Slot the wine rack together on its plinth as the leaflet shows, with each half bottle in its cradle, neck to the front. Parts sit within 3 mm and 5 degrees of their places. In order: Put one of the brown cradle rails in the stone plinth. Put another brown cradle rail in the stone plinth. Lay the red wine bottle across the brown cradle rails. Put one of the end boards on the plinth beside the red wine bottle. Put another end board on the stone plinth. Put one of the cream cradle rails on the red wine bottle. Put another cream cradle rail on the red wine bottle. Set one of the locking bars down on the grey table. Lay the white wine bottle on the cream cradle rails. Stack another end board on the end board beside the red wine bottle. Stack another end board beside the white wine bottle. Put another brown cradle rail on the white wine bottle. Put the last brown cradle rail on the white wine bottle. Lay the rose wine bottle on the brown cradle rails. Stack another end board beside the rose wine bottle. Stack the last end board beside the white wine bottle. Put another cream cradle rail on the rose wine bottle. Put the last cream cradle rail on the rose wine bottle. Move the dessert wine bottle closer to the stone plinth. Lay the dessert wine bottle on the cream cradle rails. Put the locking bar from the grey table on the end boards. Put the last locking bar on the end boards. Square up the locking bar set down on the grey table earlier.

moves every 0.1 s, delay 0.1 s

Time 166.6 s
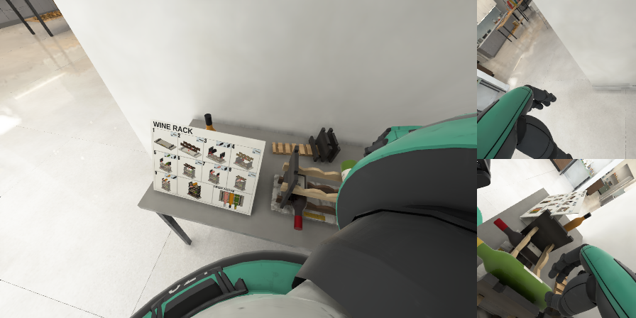C552 R603592324501598520403496523020t515529625i524564626m506564625r490540566l478539559e605572238 L368519297500600501544501410096t515512623i521394624m504394625r487393622l472396602e380539227 E473550

B489487500
B485482500
B482478500
B479475501
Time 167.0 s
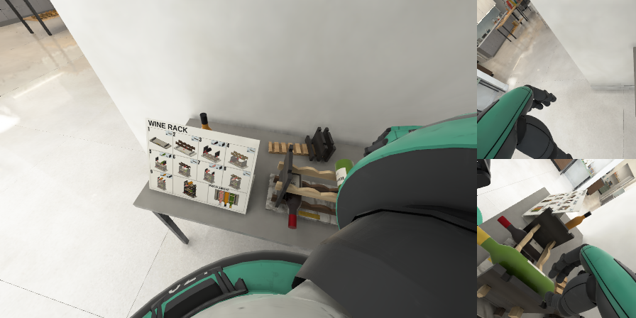C552 R603592324501598520403497523020t515529625i524564626m506564625r490540566l478539559e606572238 L368519297501600501544500410096t515512623i521394624m504394625r487393622l472396602e381539227 E473550

B476471501
B473468500
B471466500
B470464501
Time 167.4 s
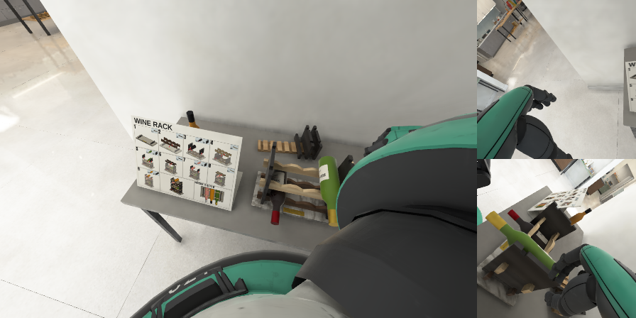C552 R603592324501598520403497523020t515529625i524564626m506564625r490540566l478539559e606572238 L368519297501600501544500410096t515512623i521394624m504394625r487393622l472396602e380539227 E473550

B468461501
B467460500
B467461500
B468461500
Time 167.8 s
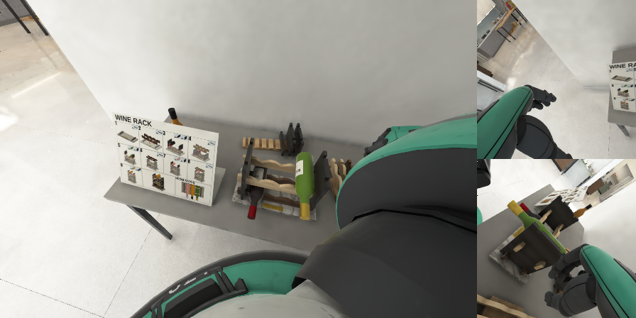C552 R603592324501598520403496523020t515529625i524564626m506564625r490540566l478539559e605572238 L368519297500600501544501410096t515512623i521394624m504394625r487393622l472396602e380539227 E473550

B468461501
B469463501
B470465500
B473467500
